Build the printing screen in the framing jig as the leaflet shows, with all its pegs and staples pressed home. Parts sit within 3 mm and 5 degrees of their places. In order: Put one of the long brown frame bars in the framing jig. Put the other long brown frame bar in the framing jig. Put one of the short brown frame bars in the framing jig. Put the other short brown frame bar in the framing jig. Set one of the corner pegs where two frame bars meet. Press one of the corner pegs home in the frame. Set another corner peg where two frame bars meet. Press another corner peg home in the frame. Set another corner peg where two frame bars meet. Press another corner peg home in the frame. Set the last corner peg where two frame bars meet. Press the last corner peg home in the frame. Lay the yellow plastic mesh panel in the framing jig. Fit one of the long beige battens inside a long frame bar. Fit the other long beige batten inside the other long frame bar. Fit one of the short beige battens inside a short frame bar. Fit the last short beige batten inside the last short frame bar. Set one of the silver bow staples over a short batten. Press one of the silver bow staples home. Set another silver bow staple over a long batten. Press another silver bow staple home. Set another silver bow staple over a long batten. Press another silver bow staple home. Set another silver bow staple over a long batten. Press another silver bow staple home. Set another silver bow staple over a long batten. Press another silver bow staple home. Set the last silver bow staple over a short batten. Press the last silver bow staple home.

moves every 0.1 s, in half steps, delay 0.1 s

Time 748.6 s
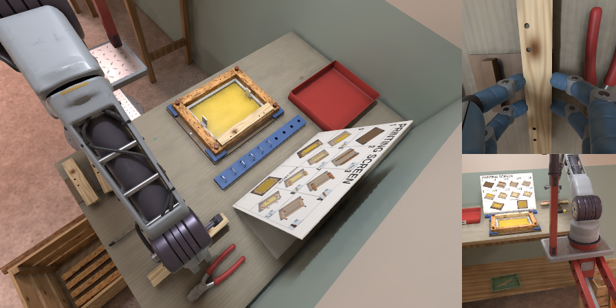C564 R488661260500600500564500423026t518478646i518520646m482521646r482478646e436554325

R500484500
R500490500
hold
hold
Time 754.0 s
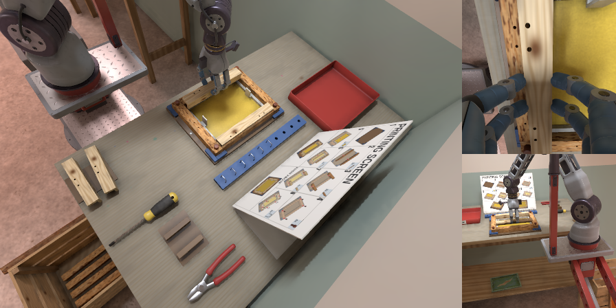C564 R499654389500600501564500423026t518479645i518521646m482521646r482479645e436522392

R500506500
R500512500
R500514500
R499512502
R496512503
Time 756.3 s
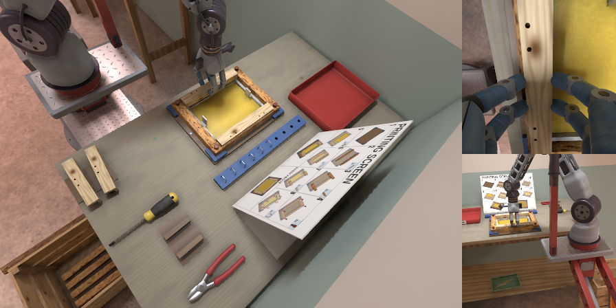C564 R496659393500600501564501423026t518479645i518521646m482521646r482479645e437522394

R500502500t500506498i500491497m500491497r500509497
Rt500501500i500499500m500499500r500501500
Rt500499500i500501500m500501500r500499500
hold
Rt500499500i500500499r500498501
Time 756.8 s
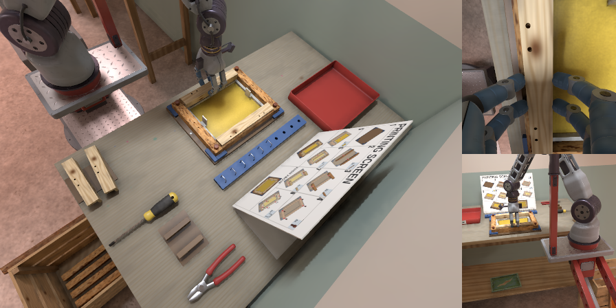C564 R496659393500600501564501423030t518477646i518524647m482524647r482478645e437523394

Rt500499500m500500499r500498501
Rt500498500i500501500m500501500r500496501
Ri500502500m500501500
Rm500501500r500495501
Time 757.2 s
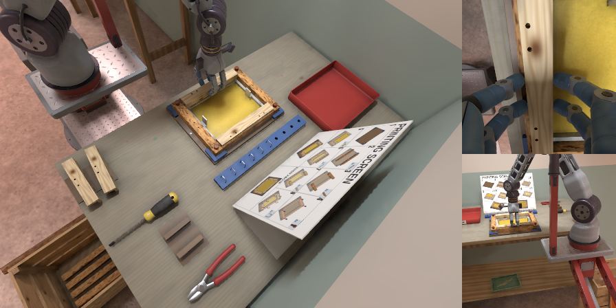C564 R496659393500600501564501423033t518475646i518525646m482525646r482478645e437523394

Ri500501500
Rr500495501
Ri500499500
Rr500495501
Ri500501500
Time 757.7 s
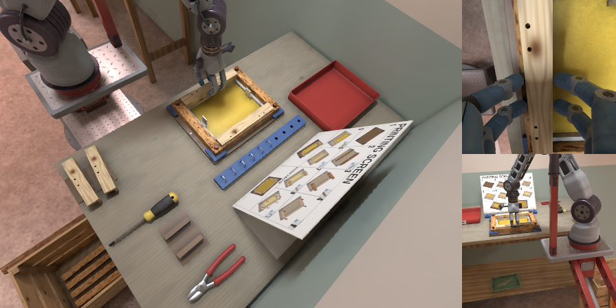C564 R496659393500600501564501423034t518475646i518525646m482526646r482474646e437523394

R501500498t500499500m500501500r500499500
Ri500502500r500501500
Rt500498500m500501500r500501500
Rt500499501
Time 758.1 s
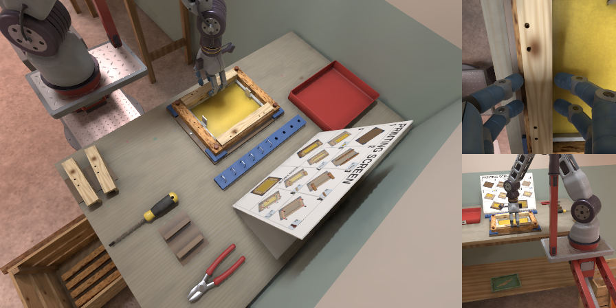C564 R496659393500600501564501423037t518473646i518527646m482527646r482473646e438523394

Rt500499501
R495500497
R487498491
R482498486
R482498484
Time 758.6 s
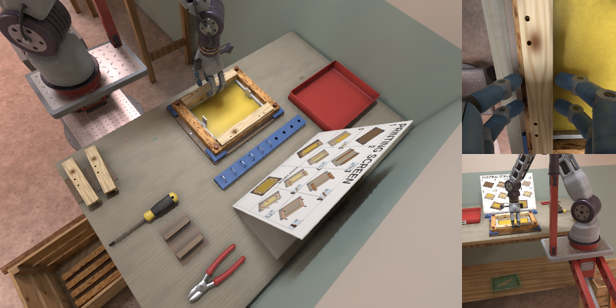C564 R494659391500600501564500423038t518473647i518527646m482527646r482473646e436522393

R482500484
R482500484
R482500484
R482500484
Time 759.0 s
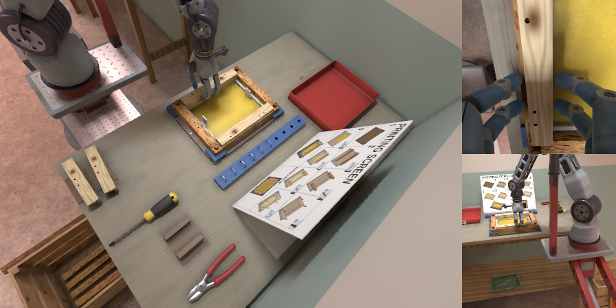C564 R490659388500600501564500423038t518473647i518527646m482527646r482473646e434520391

R483500489
R488502496
R493502501
R497500501
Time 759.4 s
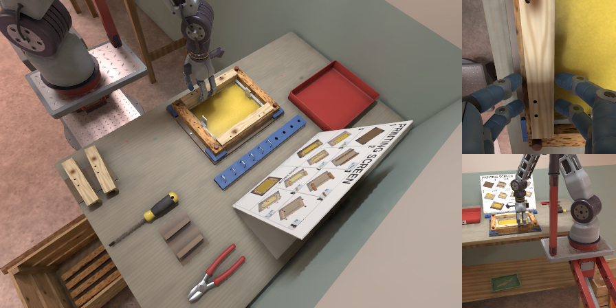C564 R488659387500600501564501423038t518473647i518527646m482527646r482473646e433520391

hold
hold
R500500500
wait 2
R501484498
R501468494
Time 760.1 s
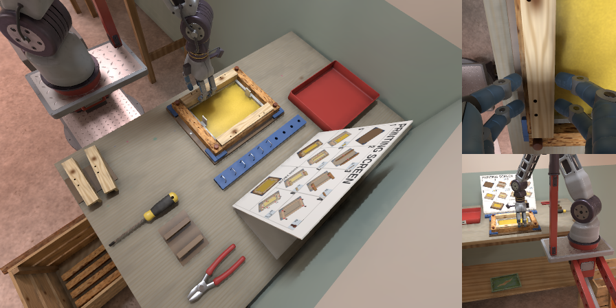C564 R487659387500600501564501423038t518473647i518527646m482527646r482473646e432519391

R497452489500496500500
R493452487500494500500
R494466490
R498488495500498500500
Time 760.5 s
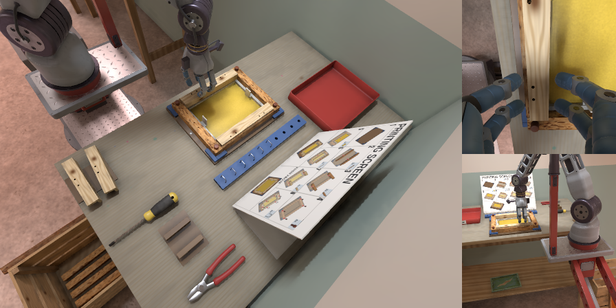C564 R487650384500600501566500425038t518473647i518527646m482527646r482473646e424516391

hold
hold
R481500476500486500500
R460500452500472500500
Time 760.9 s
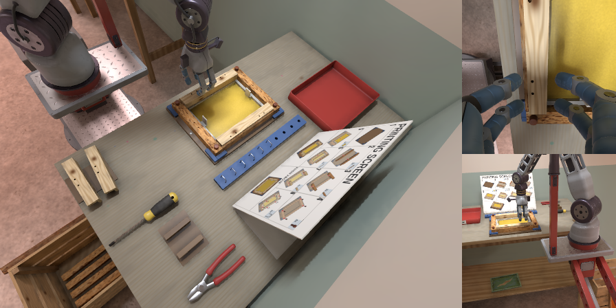C564 R486649384500600501567500426038t518473647i518527646m482527646r482473646e423515390

R450500440500466500500
R453500444500466500500
R454500442500466500500
R452500441497466501500
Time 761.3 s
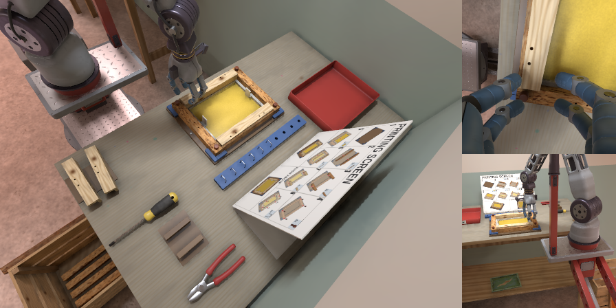C564 R476649372500600501583500444038t518473647i518527646m482527646r482473646e417513385

R453502439497464501500
R454500437500464500500
R454502437500466500500
R456502438497466501500
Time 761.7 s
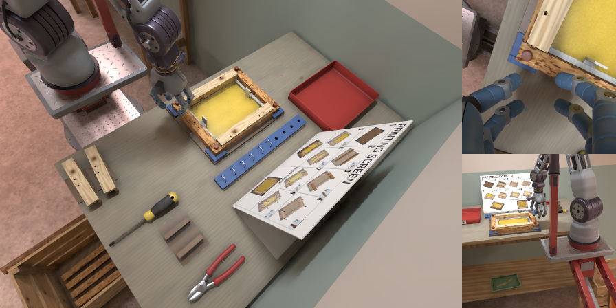C564 R467649359501600501594500467038t518473647i518527646m482527646r482473646e412512381

R455504440497466501500
R451504438499466502500
R452502436500464500500
R455500436500464500500
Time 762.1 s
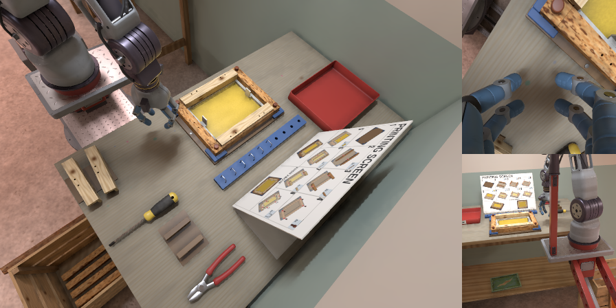C564 R457650346500600501600500491038t518473647i518527646m482527646r482473646e408512376

R451500438497466501500
R450502440497466501500
R451500438499464502500
R454500437499464502500
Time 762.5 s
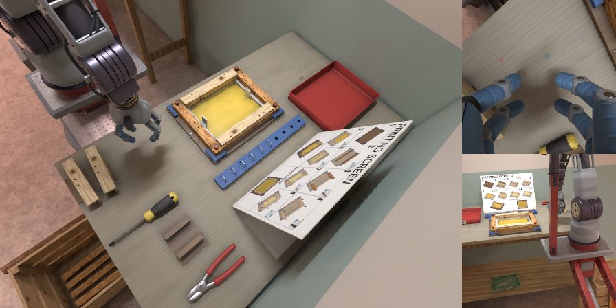C564 R446650333500600501599499517038t518473647i518527646m482527646r482473646e405512371

R453500439500466500500
R452500441500466500500
R455500440497466501500
R457500439497466501500
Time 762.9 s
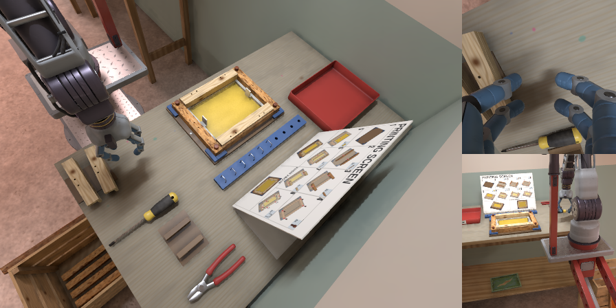C564 R436650320501600501591499541038t518473647i518527646m482527646r482473646e402513366

R461502446499470502500
R463506454499474502500
R471518465500480500500
R478530473500486500500
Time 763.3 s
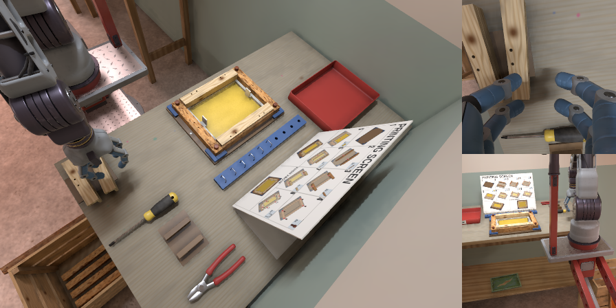C564 R428651309500600501580500560038t518473647i518527646m482527646r482473646e400515359

R488538485
R493536492
R496528495
R497520496
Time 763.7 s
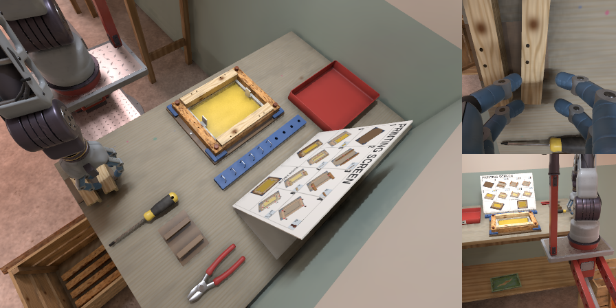C564 R426658306500600501578499563038t518473647i518527646m482527646r482473646e402518353

R498510499
hold
hold
hold
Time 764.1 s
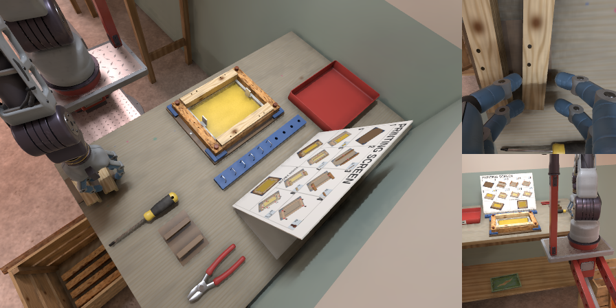C564 R426660305500600501578500563038t518473647i518527646m482527646r482473646e403518352

R498502499500504500500
R495502497500508500500
R492502498500512500500
R492502498500512500500
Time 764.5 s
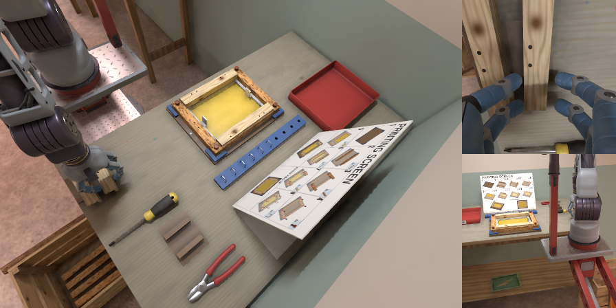C564 R425660305500600501581500559038t518473647i518527646m482527646r482473646e402518351

R495506497500508500500
R498510499500506500500
R500512500
R499514502
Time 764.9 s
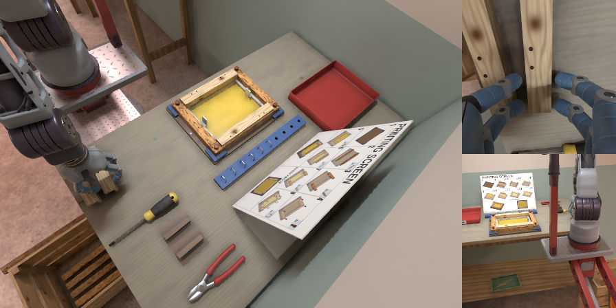C564 R424662305500600501584500555038t518473647i518527646m482527646r482473646e403519350

R500512500
R500510500
R500506500
hold
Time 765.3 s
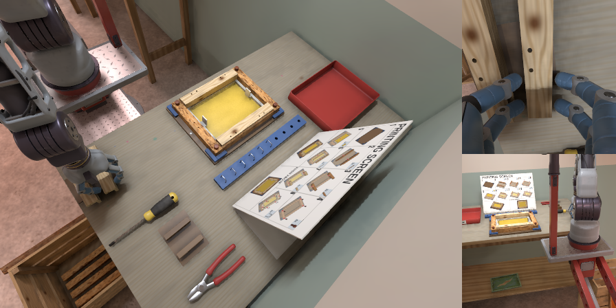C564 R424664305500600501584500555038t518473647i518527646m482527646r482473646e403520348

hold
Rt500502500i500499500m500499500r500501500
Rt500505500i500496500m500496500r500504500
Rt500505500
Rt500501500i500499500m500499500r500501500
Rt500504499i500495499m500495499r500505499
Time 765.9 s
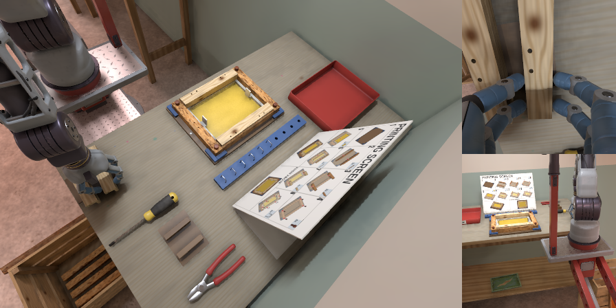C564 R424664305500600501584500555031t518477647i518524646m482524646r482476646e403520348

Rt500507497i500490497m500490497r500510497
Rt500510497i500487496m500486496r500513496
hold
hold
Rm500488497
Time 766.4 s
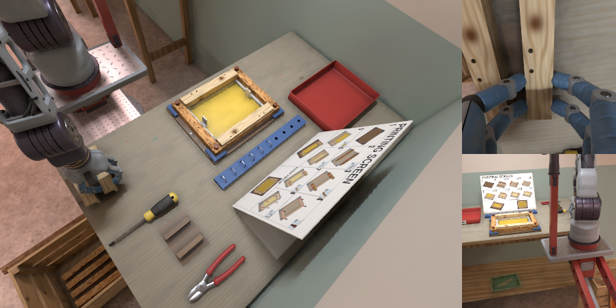C564 R424664305500600501584500555027t518479646i518522646m482522646r482478646e403520348

hold
hold
Rt500510497i500486496m500486496r500513496
Rm500486495
hold
Rt500509497i500487496m500487496
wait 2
R500494500t500508497i500488496m500488496r500512496
R500488500
R501484498
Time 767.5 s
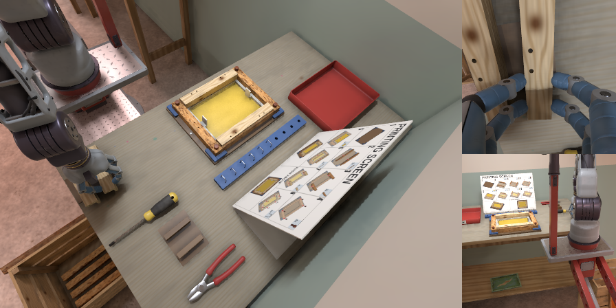C564 R424663305500600501584500555027t518479646i518522646m482522646r482478646e403520349

R501484498t500509497i500487496m500487496r500513496
R500484500t500510496i500486495m500486495r500514495
R500486500i500485495m500485495
R500486500t500510497
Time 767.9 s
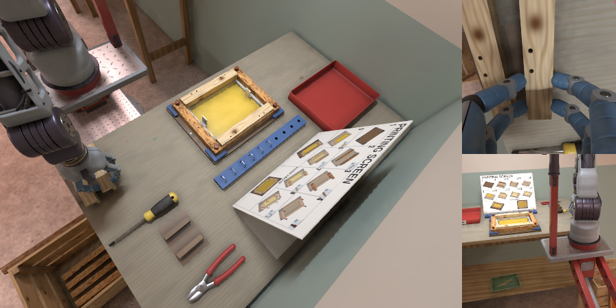C564 R424660305500600501584500555027t518479646i518522646m482522646r482479645e402518351

R500488500t500511496i500484494m500484494r500516495
R498492499t500512496i500482494m500482494r500517495
hold
R500500500i500483494m500483494r500517494
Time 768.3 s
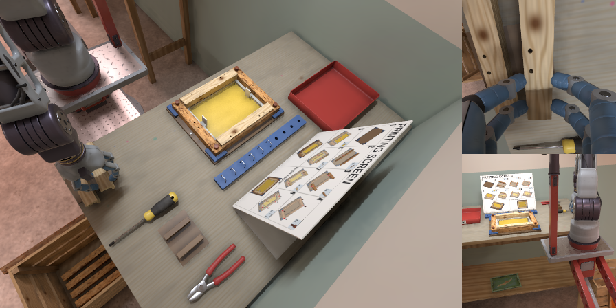C564 R424658305500600501584500555027t518479646i518521646m482521646r482479646e401517353

hold
R502498501t500511497i500485495m500484495r500516495
R510488503500498500500
R519476508
R532470517500496500500t500510496i500486495m500486495r500514495
R544472523500496500500t500509497i500488496m500488496r500512496
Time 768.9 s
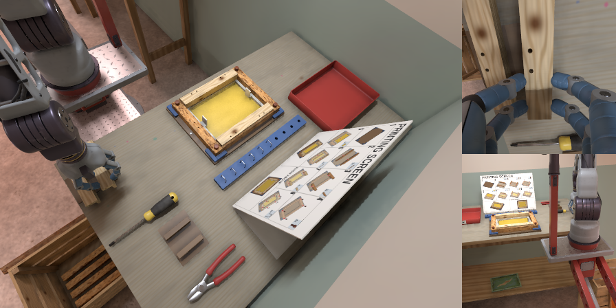C564 R427655306500600500583500556027t518479646i518521646m482521646r482479646e401516357

R555482529500496500500t500508497i500489497m500489496r500511496
R561492534500496500500
R565498536500496500500
R565498536t500509497i500487496m500487496r500512496
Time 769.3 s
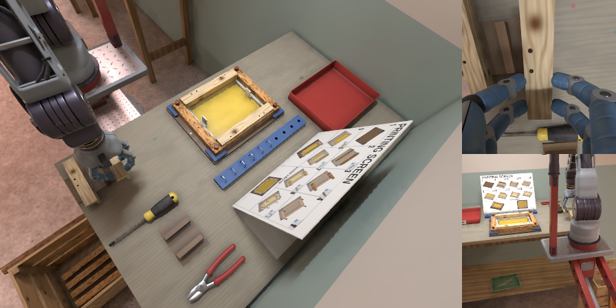C564 R438652312500600500581500558027t518479646i518522646m482522646r482479646e406515361

R565498536501496498500t500510497i500486496m500486496r500514496
R566498537i500485495m500485495
R566500537501496498500
R565500539i500486496m500486496
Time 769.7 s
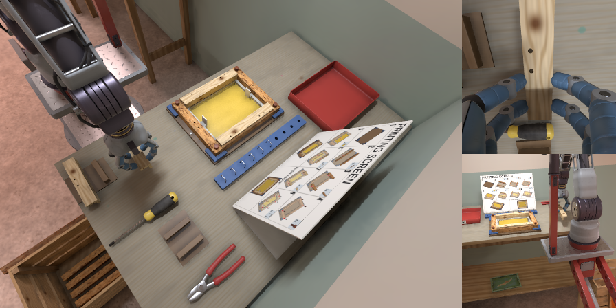C564 R452651320500600500580500560027t518479646i518522646m482522646r482479646e412516364

R564500538500496500500
R565498536t500509497i500487496m500487496r500512496
R565500536t500508497i500488496m500488496
R567502535501496498500t500508498r500511497
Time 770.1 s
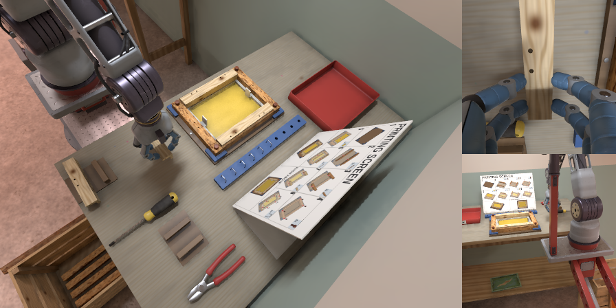C564 R466651328500600500578501562027t518479646i518522646m482522646r482479646e418517367

R566502534i500489497m500489497r500510497
R562500533
R554498531500498500500t500507498i500490497m500490497
R549500528500496500500t500506498i500491497m500491497r500509498
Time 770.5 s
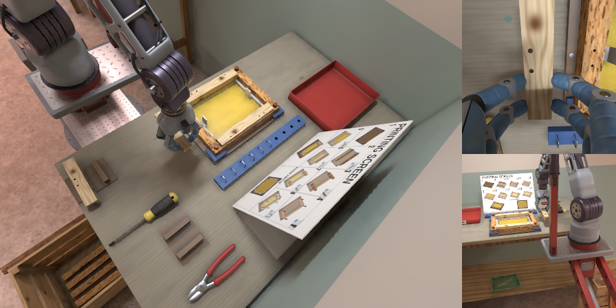C564 R479652335500600500577500563027t518479647i518522646m482522646r482479646e425520369

R542500524i500492498m500492498r500507498
R533500519t500505498i500493498m500493498
R524500515r500507498
R517502511501500498500
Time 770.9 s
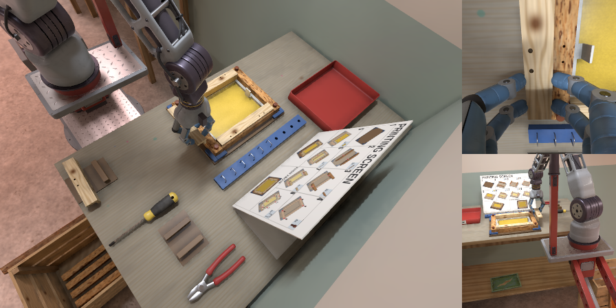C564 R487651340500600500576500565028t518478646i518522646m482522646r482478646e429521371

R508502506t500506498i500491497m500491497r500508497
Rt500507498i500490497m500490497r500510497
Rt500508498i500489497m500489497r500511497
Rt500509497i500488496m500488496
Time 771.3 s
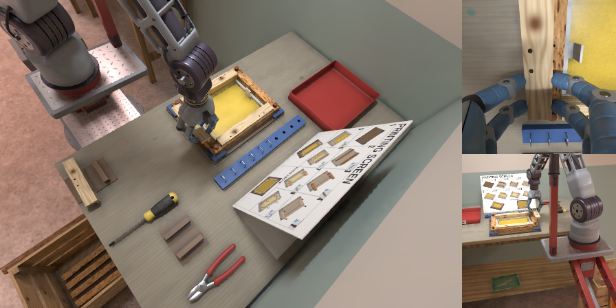C564 R489652341500600500576500565027t518479646i518522646m482522646r482478646e430521371

hold
Rt500508498i500489497m500489497
R502500501
R506500505t500507498i500490497m500490497r500510497
R512500511t500506498i500491497m500491497r500509497
R515500515502500501500t500505498i500492498m500492498r500507498
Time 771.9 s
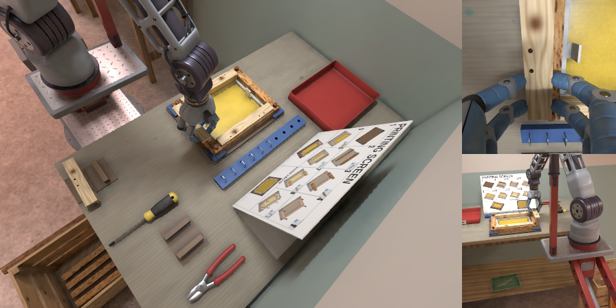C564 R490652342500600500576500565027t518479647i518522646m482522646r482478646e430522371

R517502516i500493498m500493498
R516502513
R514502512t500507498i500491497m500491497r500509497
R512500511t500508498i500489497m500490497r500510497
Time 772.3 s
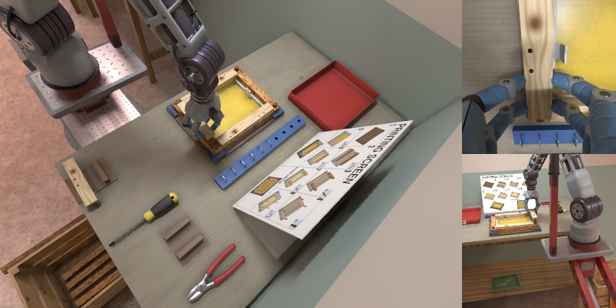C564 R493652345500600501576500565028t518478646i518522646m482522646r482478646e432523372

R509500509m500489497r500511497
R504500505
Rt500507498i500490497m500490497r500510497
Rt500506498i500491497m500491498r500508498
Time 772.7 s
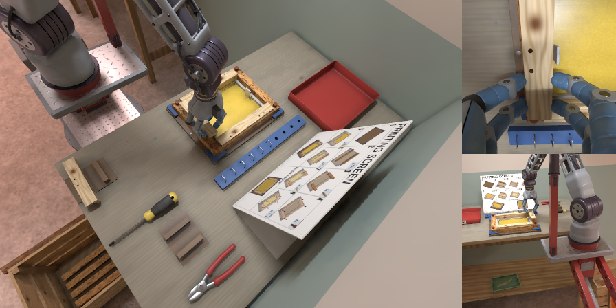C564 R495652346500600501576500565027t518479647i518522646m482522646r482478646e433523373

Ri500492497m500492498
Rt500505498m500493498r500507498
Ri500493498
Ri500492498m500492498
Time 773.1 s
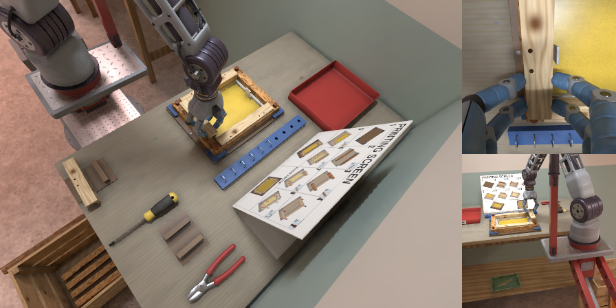C564 R495652346500600501576499565028t518478646i518522646m482522646r482478646e433523373

R501506498t500508498i500489497m500489497r500510497
R499510497t500509497i500487496m500488496r500512496
R499514497
R500512500t500508497i500488496
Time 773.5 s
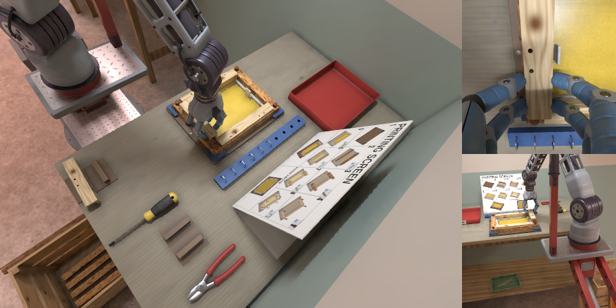C564 R494654346500600501576499565027t518479646i518522646m482522646r482478646e434524372

R500514500i500489497m500489497r500511497
R500514500
R500514500
R502512501i500487496m500488496r500512496
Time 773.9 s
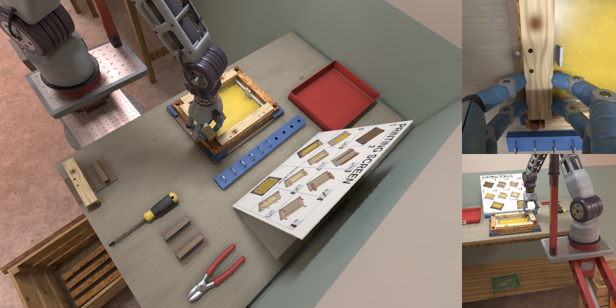C564 R494657346500600501576500565027t518479646i518522646m482522646r482479646e436525371

R500512500
R500510500
R500506500
R500502500
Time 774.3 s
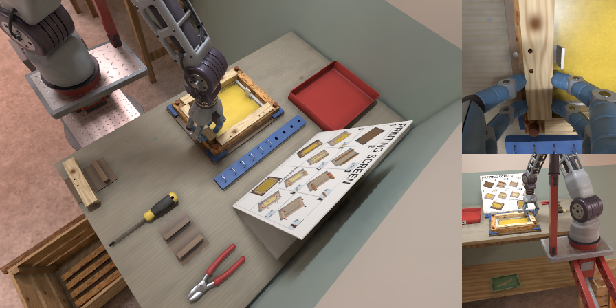C564 R495659346500600501576500565027t518479646i518522646m482522646r482479646e437526371

Rt500509497m500487496
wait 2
R498502499
hold
R497502501
hold
Ri500486495m500486495r500512496
hold
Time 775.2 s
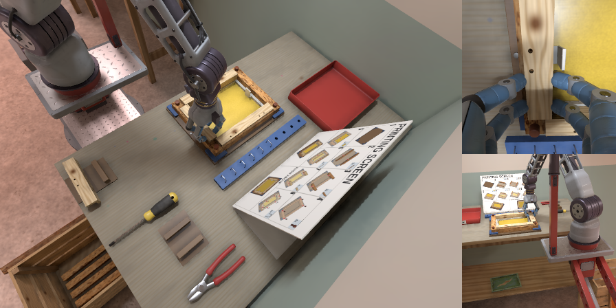C564 R494659346500600501576500565027t518479646i518522646m482522646r482479645e437525371

Rt500507498i500489497m500489497r500510497
Rt500502499i500496499m500496499r500503499
Rt500499500i500501500m500501500r500500501
Rr500499500
Rt500499500i500501500r500499500
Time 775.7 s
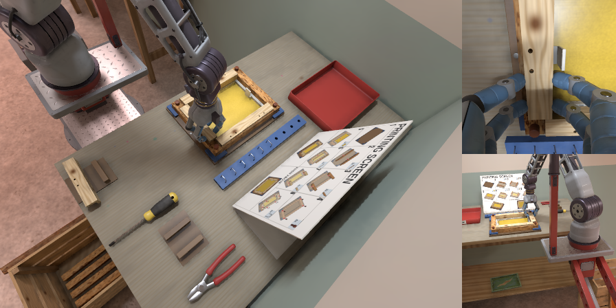C564 R494659346500600501576500565030t518477646i518524646m482524646r482478646e437525371

Rt500499500m500500499r500498500
Rt500497500i500502500m500502500r500496501
Ri500502500
Rm500502500r500495501
